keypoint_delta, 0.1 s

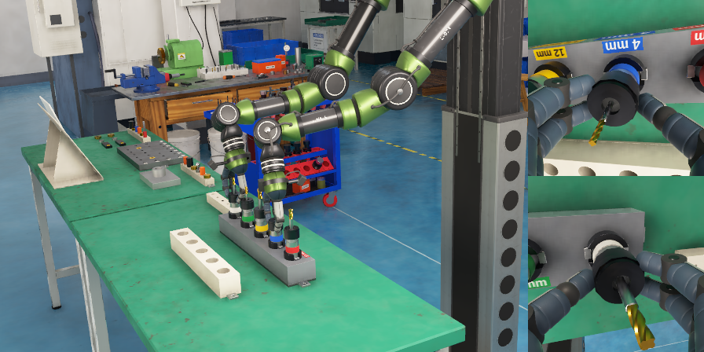R -126 657 1972, -10 98 18, -49 -20 85, 31, tips 0 -24 144, 12 24 146, -12 24 146. L -11 656 1728, -4 98 20, 21 21 -95, 31, tips 0 24 144, 12 -25 147, -12 -23 146. Base. Camera 781, -2 29 96, 100 6 0

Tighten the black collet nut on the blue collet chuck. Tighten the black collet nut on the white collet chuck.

R489499496497498516542503500t500519493i500482495m500485496 L489500500503497516542503486t500479492i500520493m500516495 B500500500
